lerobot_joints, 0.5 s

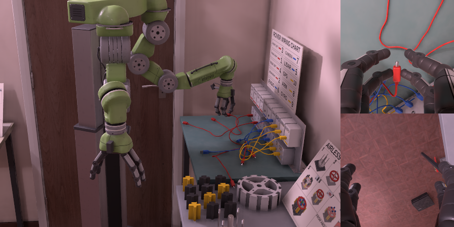R joints 63 5 83 29 110 160 43, 297 -617 265, 0 0 -100, 100 7 0, 126, tips 18 -74 147, 18 74 147, -18 74 147, -18 -74 147. L joints 32 -31 73 67 54 -141 -89, 381 385 121, 0 1 -100, 36 93 1, 21, tips 19 18 147, 18 -19 147, -18 -13 145, -18 13 145. Torso joints 803. Base. Camera 847 -1629 918, -33 87 -37, 93 36 1
{"right_j1.pos": 62.8, "right_j2.pos": 4.7, "right_j3.pos": 83.1, "right_j4.pos": 29.2, "right_j5.pos": 109.6, "right_j6.pos": 159.8, "right_j7.pos": 42.7, "right_grip.pos": 100, "right_thumb_x.pos": 18.4, "right_thumb_y.pos": -73.8, "right_thumb_z.pos": 146.7, "right_index_x.pos": 18.4, "right_index_y.pos": 73.7, "right_index_z.pos": 146.7, "right_middle_x.pos": -18.4, "right_middle_y.pos": 73.7, "right_middle_z.pos": 146.7, "right_ring_x.pos": -18.4, "right_ring_y.pos": -73.7, "right_ring_z.pos": 146.7, "left_j1.pos": 31.7, "left_j2.pos": -30.9, "left_j3.pos": 72.9, "left_j4.pos": 67.4, "left_j5.pos": 54.0, "left_j6.pos": -140.8, "left_j7.pos": -88.7, "left_grip.pos": 17, "left_thumb_x.pos": 18.9, "left_thumb_y.pos": 18.3, "left_thumb_z.pos": 146.9, "left_index_x.pos": 18.4, "left_index_y.pos": -18.8, "left_index_z.pos": 147.0, "left_middle_x.pos": -18.4, "left_middle_y.pos": -13.2, "left_middle_z.pos": 145.2, "left_ring_x.pos": -18.4, "left_ring_y.pos": 13.0, "left_ring_z.pos": 145.2, "t1.pos": 803.3, "forward.pos": 0.0, "left.pos": 0.0, "turn_left.pos": 0.0}

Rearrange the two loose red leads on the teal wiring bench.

{"right_j1.pos": 62.8, "right_j2.pos": 4.7, "right_j3.pos": 83.0, "right_j4.pos": 29.1, "right_j5.pos": 109.6, "right_j6.pos": 159.8, "right_j7.pos": 42.7, "right_grip.pos": 100, "right_thumb_x.pos": 18.4, "right_thumb_y.pos": -73.8, "right_thumb_z.pos": 146.7, "right_index_x.pos": 18.4, "right_index_y.pos": 73.6, "right_index_z.pos": 146.7, "right_middle_x.pos": -18.4, "right_middle_y.pos": 73.6, "right_middle_z.pos": 146.7, "right_ring_x.pos": -18.4, "right_ring_y.pos": -73.6, "right_ring_z.pos": 146.7, "left_j1.pos": 15.9, "left_j2.pos": -26.8, "left_j3.pos": 83.9, "left_j4.pos": 53.8, "left_j5.pos": 57.0, "left_j6.pos": -143.8, "left_j7.pos": -52.3, "left_grip.pos": 17, "left_thumb_x.pos": 18.9, "left_thumb_y.pos": 18.2, "left_thumb_z.pos": 146.9, "left_index_x.pos": 18.4, "left_index_y.pos": -19.2, "left_index_z.pos": 147.0, "left_middle_x.pos": -18.4, "left_middle_y.pos": -13.2, "left_middle_z.pos": 144.3, "left_ring_x.pos": -18.4, "left_ring_y.pos": 13.9, "left_ring_z.pos": 144.8, "t1.pos": 803.2, "forward.pos": -0.1, "left.pos": 0.0, "turn_left.pos": 0.0}
